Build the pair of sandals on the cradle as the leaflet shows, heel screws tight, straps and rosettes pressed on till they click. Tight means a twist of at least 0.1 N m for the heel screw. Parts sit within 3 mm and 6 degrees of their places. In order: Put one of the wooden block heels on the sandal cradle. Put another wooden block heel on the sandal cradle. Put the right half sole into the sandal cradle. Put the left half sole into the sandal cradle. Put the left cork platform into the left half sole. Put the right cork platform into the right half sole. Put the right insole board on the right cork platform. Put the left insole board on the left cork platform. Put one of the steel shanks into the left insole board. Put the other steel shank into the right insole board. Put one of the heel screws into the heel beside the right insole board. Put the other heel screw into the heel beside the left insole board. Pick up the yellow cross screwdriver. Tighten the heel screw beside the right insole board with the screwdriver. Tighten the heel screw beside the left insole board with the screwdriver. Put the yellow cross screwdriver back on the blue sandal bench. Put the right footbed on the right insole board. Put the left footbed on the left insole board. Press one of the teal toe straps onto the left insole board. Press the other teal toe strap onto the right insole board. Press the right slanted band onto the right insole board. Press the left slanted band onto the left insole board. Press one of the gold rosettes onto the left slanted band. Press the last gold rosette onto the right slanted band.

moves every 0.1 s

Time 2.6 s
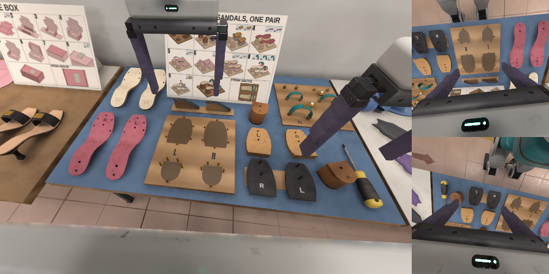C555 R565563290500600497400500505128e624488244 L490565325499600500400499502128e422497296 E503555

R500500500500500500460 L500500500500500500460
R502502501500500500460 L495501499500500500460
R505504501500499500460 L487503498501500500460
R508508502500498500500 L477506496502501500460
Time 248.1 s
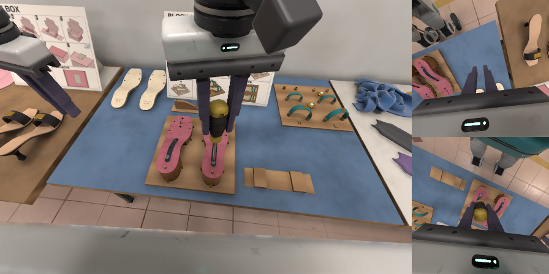C555 R509562302501600498401500484032e581511300 L415579321499600500404499528019e374522263 E503555

hold
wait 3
R499499499
hold
hold
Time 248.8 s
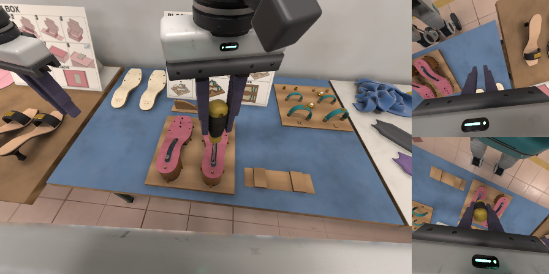C555 R509562302501600498401500484032e581510300 L415579321499600500404499528019e374522263 E503555

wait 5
R500500501
hold
hold
hold
R500500500
hold
hold
hold
hold
R500500500
R500501500
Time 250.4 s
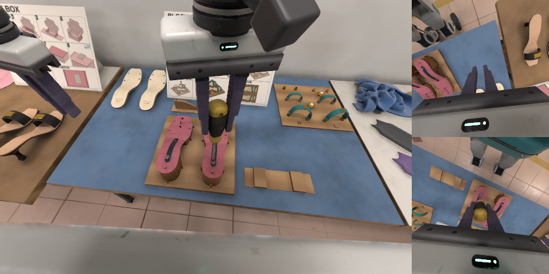C555 R509562302501600498401500484032e581511300 L415579321499600500404499528019e374522263 E503555

R500502500
R500503500
R500503500
R500502500
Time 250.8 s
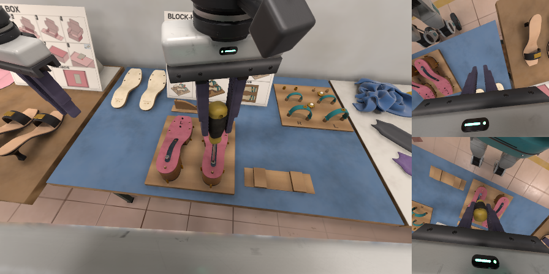C555 R509563302501600498401500484032e581511300 L415579321499600500404499528019e374522263 E503555

R500502500
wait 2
R500503501
hold
R500502500
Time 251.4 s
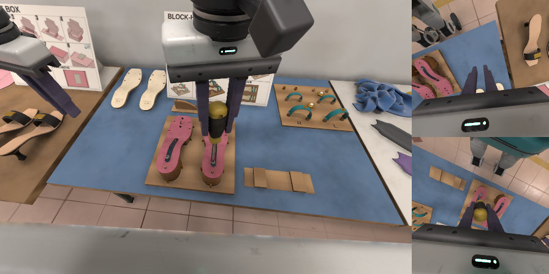C555 R509563302501600498401500484032e581511300 L415579321499600500404499528019e374522263 E503555

hold
R500503500
hold
R500504500
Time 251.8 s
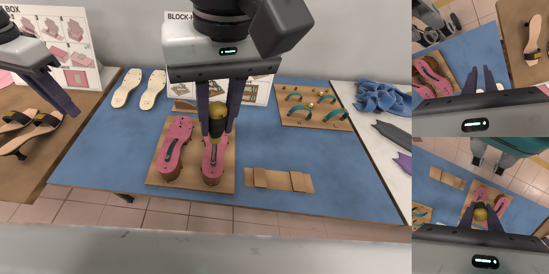C555 R509563302501600498401500484032e581511300 L415579321499600500404499528019e374522263 E503555

R500504500500505500500
R500504500500517500500
R500503500500526500500
R500504500500528500500
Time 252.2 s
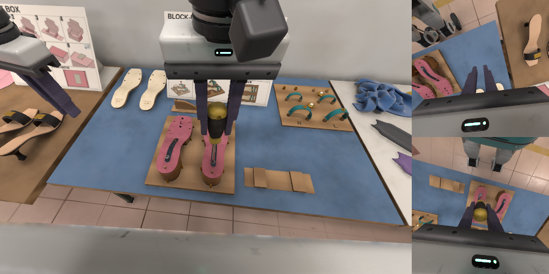C555 R509563302500600498400501506032e581510300 L415579321499600500404499528019e374522263 E503555

R500504500500529500500
R500504500500529500500
R501504500500529501500
R501504500500529501500
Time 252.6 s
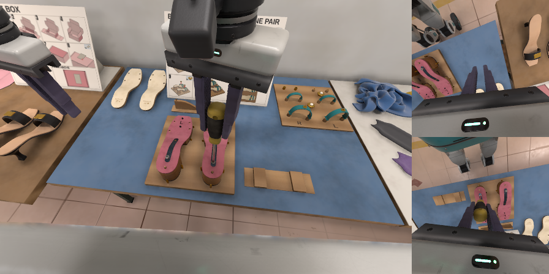C555 R509563301499600498412500547032e582507299 L415579321499600500404499528019e374522263 E503555

R500504500500529500500
R500504502499529500500
R500504500500529500500
R500504500500529500500
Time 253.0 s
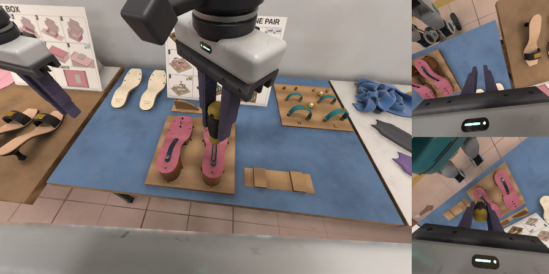C555 R510563300499600499440500580032e582505297 L415579321499600500404499528019e374522263 E503555

R500504500500529500500
R500504500500529500500
R500504500500529500500
R501504500500529501500
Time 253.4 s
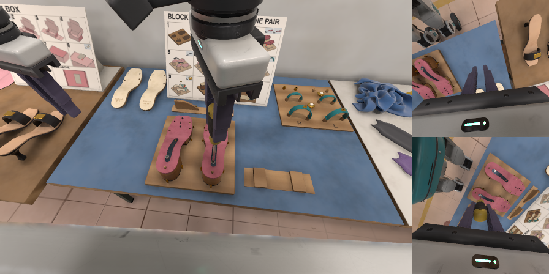C555 R509563300498600500479500598032e582502296 L415579321499600500404499528019e374522263 E503555

R501503500500529501500
R500504500500529500500
R500504500500529500500
R500504500500529500500
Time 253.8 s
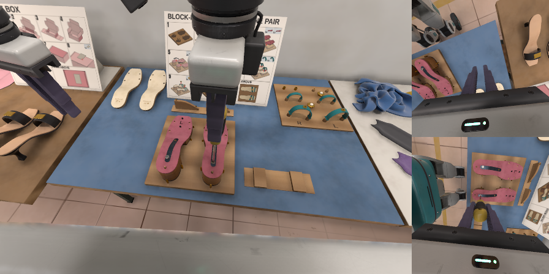C555 R509564299498600501522500598032e582499294 L415579321499600500404499528019e374522263 E503555

R500504500500529500500
R500504500500529500500
R500504500500529500500
R500504500500530500500
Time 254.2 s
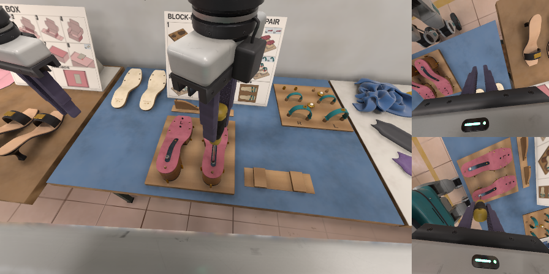C555 R508564298498600502561500579032e582496293 L415579321499600500404499528019e374522263 E503555

R500504500500530500500
R500504500500529500500
R500504500500529500500
R500504500500529500500
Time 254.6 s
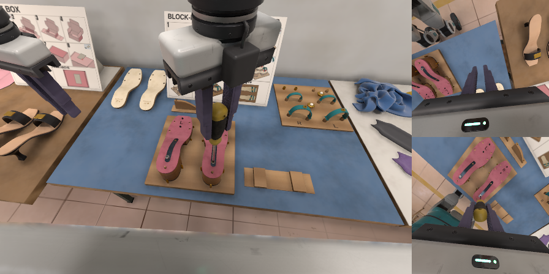C555 R507564298499600502589500545032e582492291 L415579321499600500404499528019e374522263 E503555

R500504500500529500500
R500504500500529500500
R501504500500529501500
R501504500500529501500
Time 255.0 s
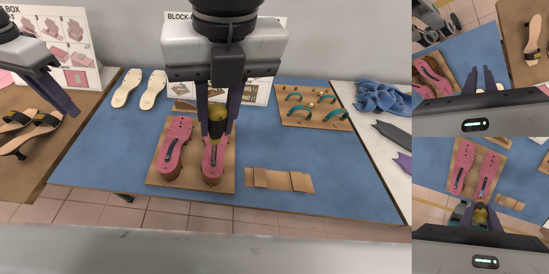C555 R507564299500600503600500504032e582489288 L415579321499600500404499528019e374522263 E503555

R500504500500529500500
R500504500500529500500
R501504502499529500500
R500504500500529500500
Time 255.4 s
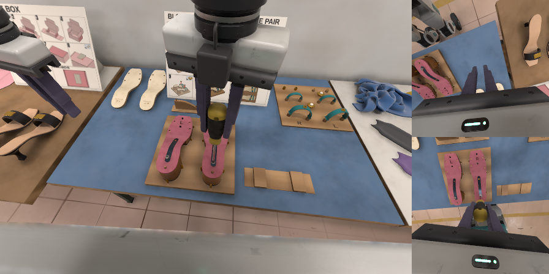C555 R506564299500600502592500461032e581485286 L415579321499600500404499528019e374522263 E503555

R501504500500529500500
R501504500500529500500
R501504500500529500500
R500504500500529499500
